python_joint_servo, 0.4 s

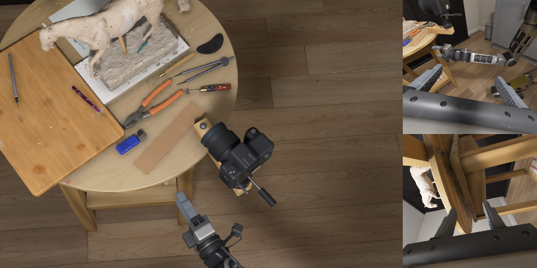R joints 9 -2 -10 102 -56 -35 -40, 585 -225 784, 95 -31 0, 0 0 -100, 54. L joints 34 45 -11 135 -77 75 -38, 328 80 939, 10 -90 -43, -95 4 -32, 110. Torso joints 235. Camera 299 119 2293, 22 -31 -92, -76 -64 4
right.servo_j([0.159, -0.030, -0.177, 1.782, -0.976, -0.612, -0.693])
right.gripper.move(0.054)
left.servo_j([0.599, 0.783, -0.197, 2.350, -1.340, 1.312, -0.655])
left.gripper.move(0.110)
torso.move(0.235)

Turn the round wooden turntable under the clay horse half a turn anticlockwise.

right.servo_j([0.456, -0.149, -0.356, 1.503, -1.193, -0.908, -0.532])
left.servo_j([0.597, 0.782, -0.197, 2.350, -1.341, 1.311, -0.657])
